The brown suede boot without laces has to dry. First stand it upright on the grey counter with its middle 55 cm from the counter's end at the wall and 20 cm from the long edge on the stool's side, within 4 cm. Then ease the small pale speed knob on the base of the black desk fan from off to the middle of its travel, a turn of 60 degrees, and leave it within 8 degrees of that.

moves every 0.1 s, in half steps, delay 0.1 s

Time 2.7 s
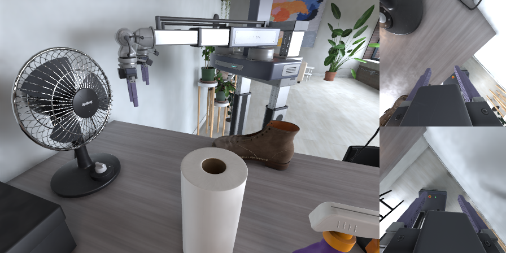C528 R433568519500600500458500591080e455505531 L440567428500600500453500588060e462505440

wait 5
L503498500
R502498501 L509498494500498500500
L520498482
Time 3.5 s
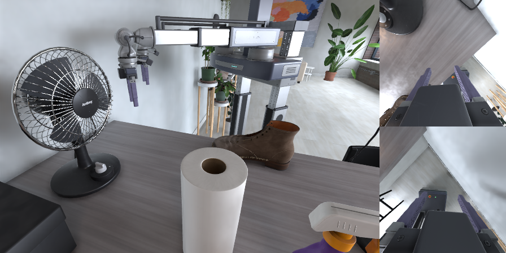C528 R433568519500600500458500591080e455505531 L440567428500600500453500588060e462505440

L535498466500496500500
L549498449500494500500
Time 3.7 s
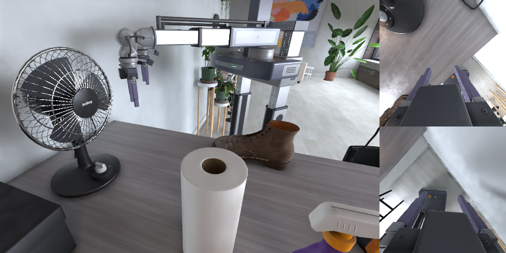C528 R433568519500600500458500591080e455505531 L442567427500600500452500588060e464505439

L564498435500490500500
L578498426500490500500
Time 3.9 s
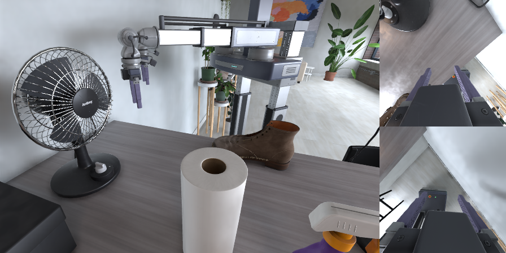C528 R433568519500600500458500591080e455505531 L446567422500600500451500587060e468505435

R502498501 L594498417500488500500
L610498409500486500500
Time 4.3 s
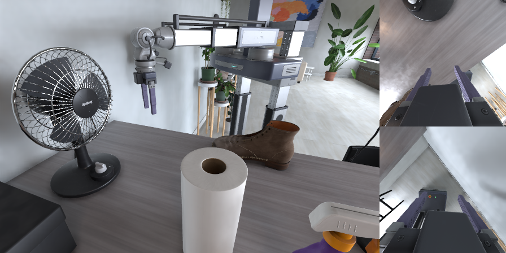C528 R433568519500600500458500591080e455505531 L464567407500600501444500583060e483505422

L648498412498484499500
L660498415498482499500
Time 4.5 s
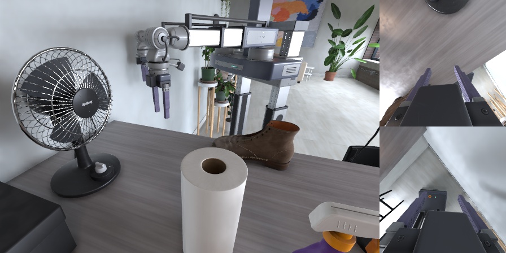C528 R433568519500600500458500591080e455505531 L477567397500600501439499579060e495505414

L667498423500480500500
L671498431500480500500
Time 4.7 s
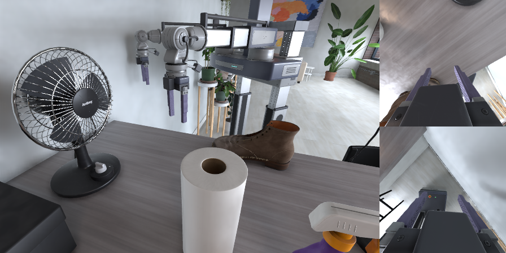C528 R433568519500600500458500591080e455505531 L492567389500600500435500576060e508505408

L671498443498480499500
L673498455498482499500
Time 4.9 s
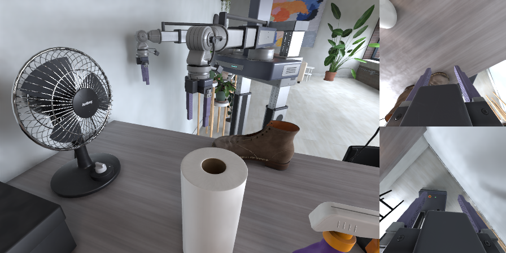C528 R433567519500600500458500591080e455505531 L509567382499600501430499571060e523505402

L669498467498482499500
L662498476498482499500
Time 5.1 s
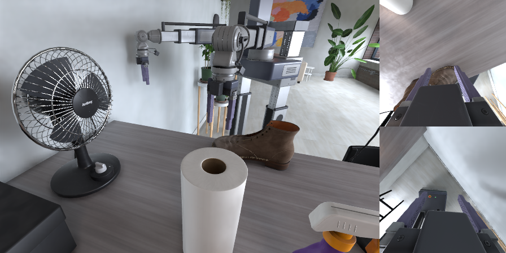C528 R433567519500600500458500591080e455505531 L526567377499600500425499566060e538505399

L655498486500482497500
L645498494500484497500
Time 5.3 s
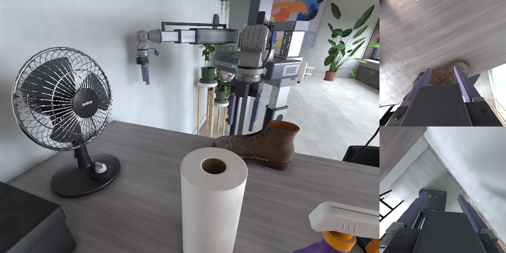C528 R434567519500600500458500591080e455505531 L542567375499600500421499562060e552505398

L632498501500484497500
L617498508498486499500
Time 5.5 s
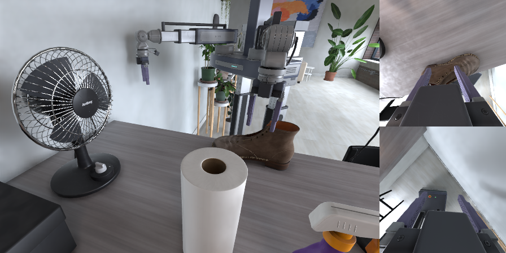C528 R434567519500600500458500591080e455505531 L557567374500600500418500557060e564505398

L605498512500488500500
L589498513500490500500
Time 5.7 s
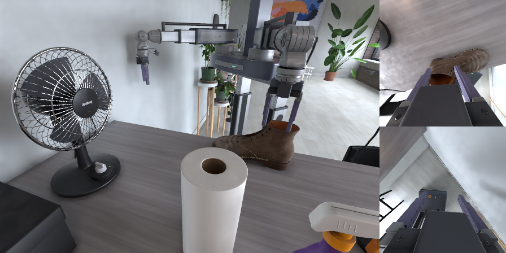C528 R434567519500600500458500591080e455505531 L569567374500600500415500553060e574505399

L572498513501492498500
L553498511500492497500
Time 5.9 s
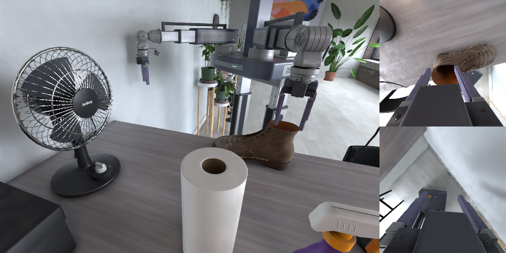C528 R434567519500600500458500591080e455505531 L578567376499600500413499550060e582505400

L537498510
L521498505
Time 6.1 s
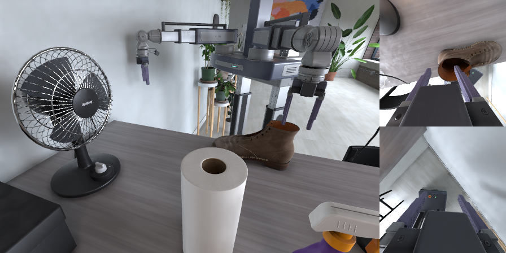C528 R434567519500600500458500591080e455505531 L584567377500600500412500547060e587505402

hold
L502498501
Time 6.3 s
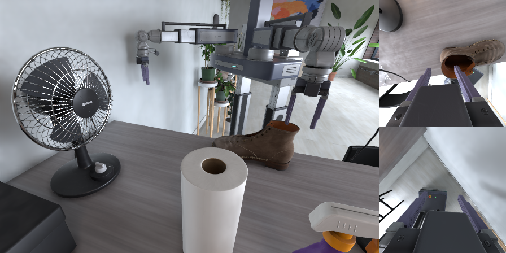C528 R434567519500600500458500591080e455505531 L587567377500600500411500547060e588505402

hold
hold
hold
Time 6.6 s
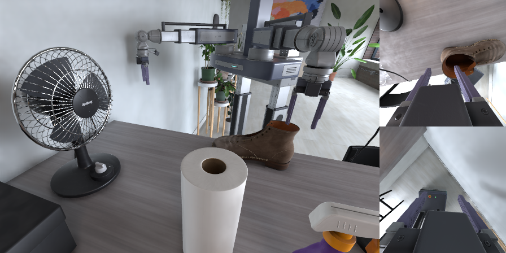C528 R434567519500600500458500591080e455505531 L587567377500600500411500547060e589505402

R499504502 L499502502
R499518502e500518500 L499516502e500518500
R499536502e500536500 L499534502e500536500
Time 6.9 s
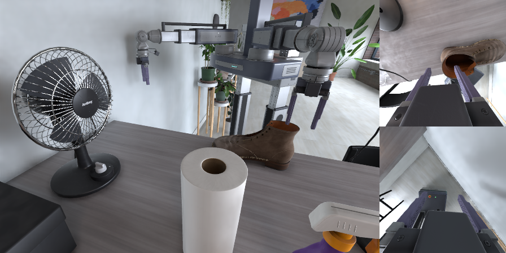C528 R434568519500600500458500591080e455505531 L587568377500600500411500547060e589505402

R499550502e500546500 L499550502e501546498
R500560500e500550500 L500558500e501550498
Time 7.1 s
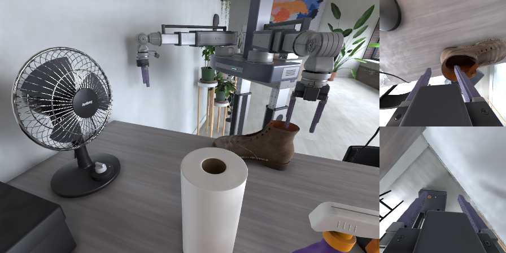C528 R434572519500600500458500591080e455508531 L587572377500600500411500547060e589508402

R502560501e502550501 L500560500e501550498
R502560501e502548501 L500560500e501548498
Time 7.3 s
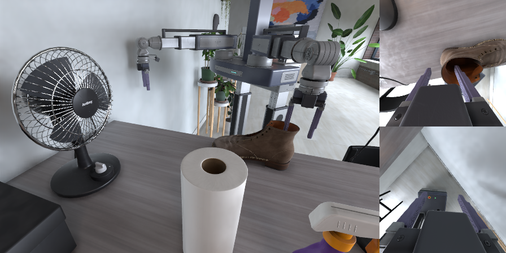C528 R434577519500600500458500591080e455513531 L587577377500600500411500547060e589513402

R499554502e500548500 L499554502e502548501
R499542502e500542500 L499540502e502542501
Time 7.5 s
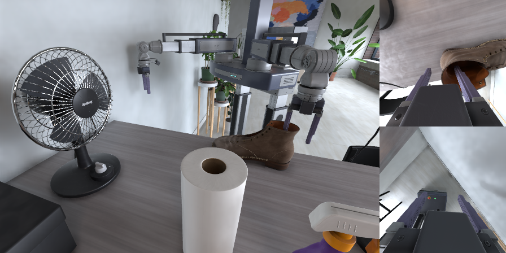C528 R434582519500600500458500591080e456518531 L587582377500600500411500547060e589518402

hold
hold
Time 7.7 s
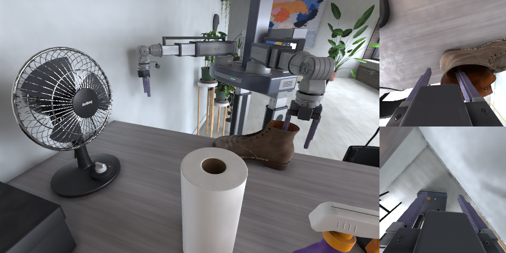C528 R434586519500600500458500591080e455523531 L587586377500600500411500547060e589523402

hold
L500496503500500500460
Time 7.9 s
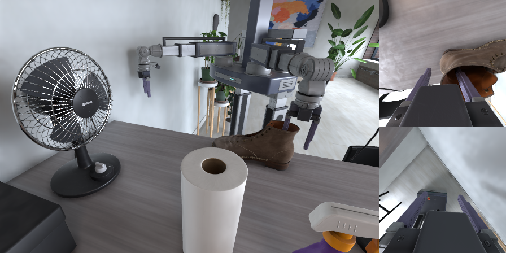C528 R434586519500600500458500591080e456524531 L587586377500600500411500547060e589524402

L500498503500500500460
L499498502500500500460
hold
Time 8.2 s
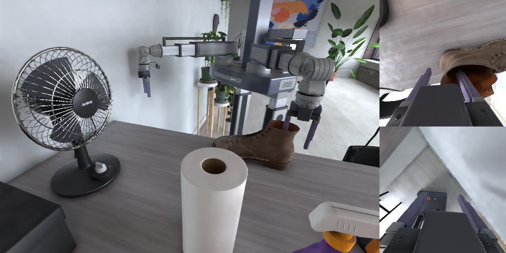C528 R434586519500600500458500591080e456523531 L587586377500600500411500547060e589523402

L500498500500500500460
L502498501500500500460
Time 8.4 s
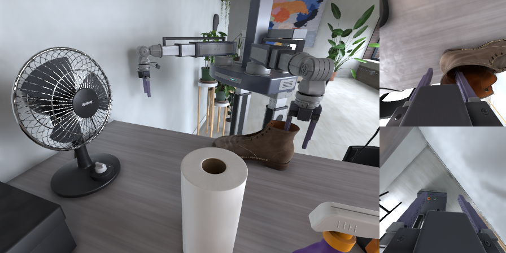C528 R434586519500600500458500591080e456524531 L587586377500600500411500547047e588524402

L500498503500500500462
L499498502
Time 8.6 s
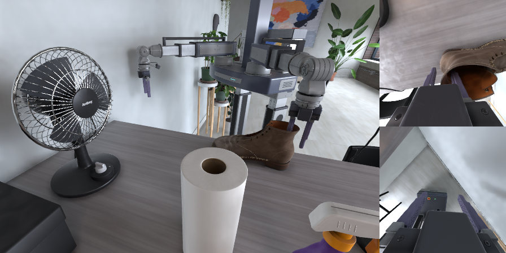C528 R434586519500600500458500591080e456524531 L587586377500600500411500547029e589524402

hold
hold
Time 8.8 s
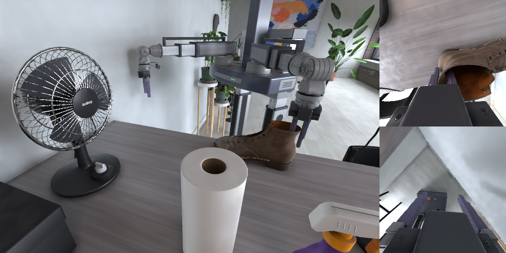C528 R434586519500600500458500591080e456524531 L587586378500600500412500547017e589524402

hold
hold
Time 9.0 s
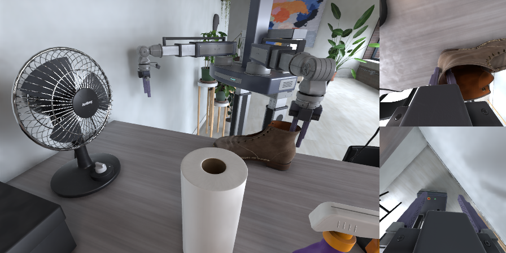C528 R434586519500600500458500591080e456523531 L587586378498600501412498547016e589523402

R499496502 L502496501
R499486502e500488500 L502486501e494488505
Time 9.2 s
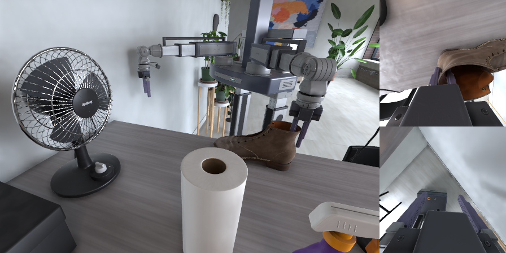C528 R434586519500600500458500591080e456524531 L587586377498600501412498547016e589524402

R499470502e500472500 L502470501e494472505
R500458500e500460500 L499458502e496460502
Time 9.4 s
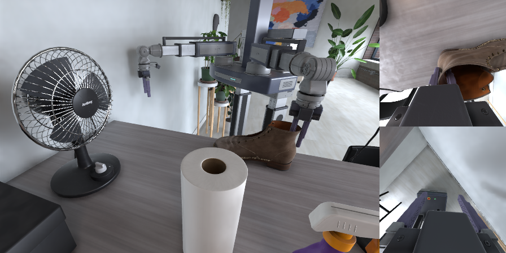C528 R434586519500600500458500591080e455523531 L587586377499600501411499547016e589523402

R500460503e500462500 L498458503e504462498
R500474503e500476500 L498470503503500507500e508476496
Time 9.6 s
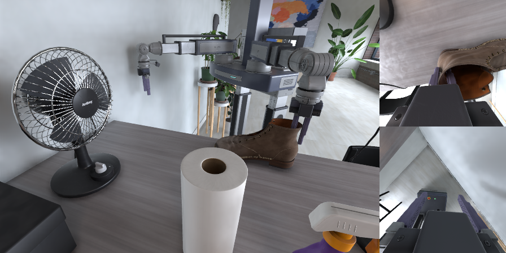C528 R433582519500600500458500591080e455519531 L587582377502600499412503546016e588519403

hold
hold
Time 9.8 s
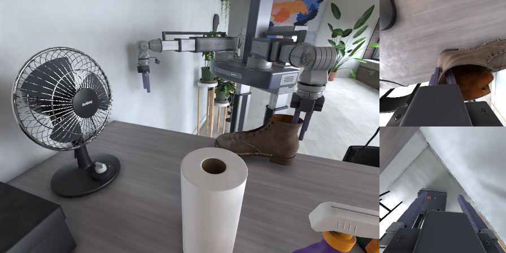C528 R434579519500600500458500591080e455516531 L587579377502600499412502547016e588516403

L499496502504500505500
hold
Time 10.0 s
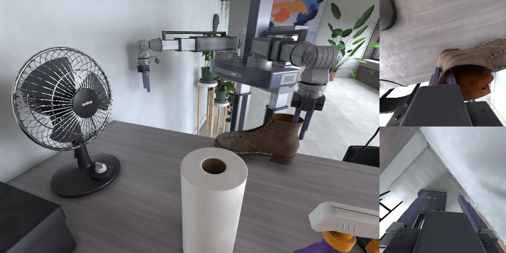C528 R434579519500600500458500591080e455516531 L587579377501600499411501547016e588516403

hold
hold
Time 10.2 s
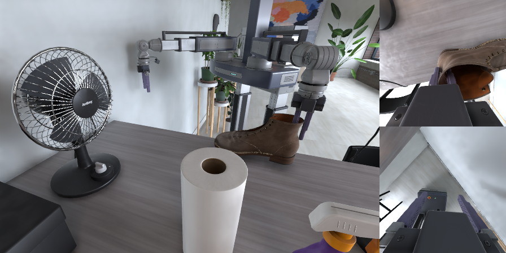C528 R434579519500600500458500591080e455516531 L587579377500600500412500547016e589516402

L485494497
L458494482502504504500
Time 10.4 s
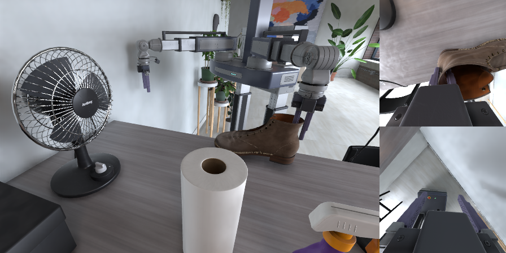C528 R434579519500600500458500591080e455516531 L587579377500600500411500547016e589516402

L424496465502510504500
L390496451502516504500
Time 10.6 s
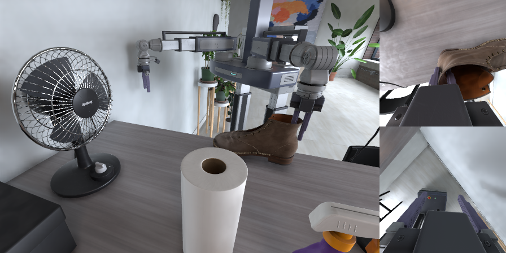C528 R434579519500600500458500591080e455516531 L584579376500600500412500547016e586516401

L360496444501518506500
L341496447501518506500
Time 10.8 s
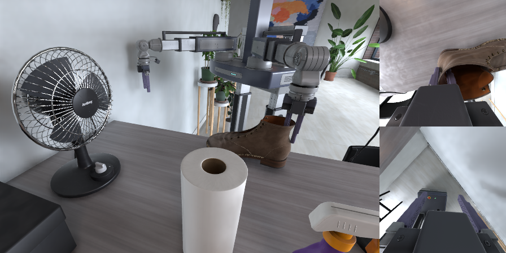C528 R434579519500600500458500591080e455516531 L575579371501600500414500552016e578516396

L334494457501518506500
L341494467502518504500
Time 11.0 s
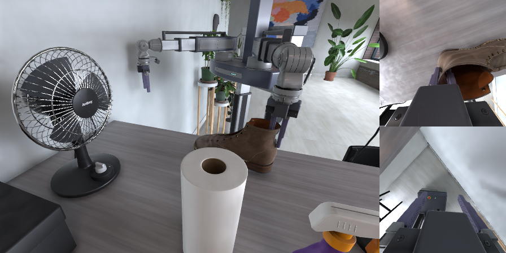C528 R434579519500600500458500591080e455516531 L560579365500600500418500557016e566516389

L366494480502516504500
L407494489502512504500
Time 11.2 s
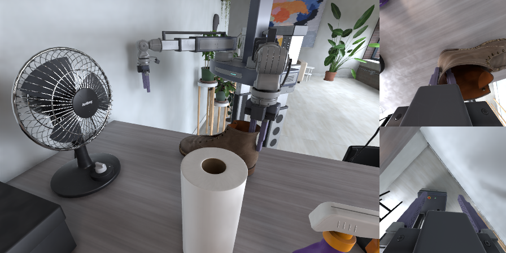C528 R433579519500600500458500591080e456516531 L543579361500600500421500562016e552516385

L450494498
L484494501
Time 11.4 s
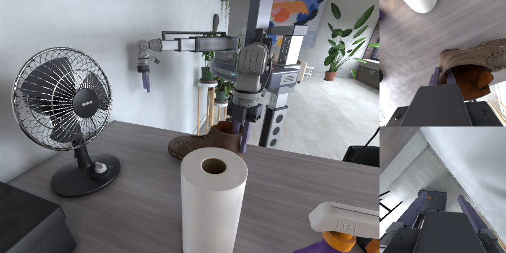C528 R433579519500600500457500591080e456516531 L533579359500600500424500565016e542516383

hold
hold
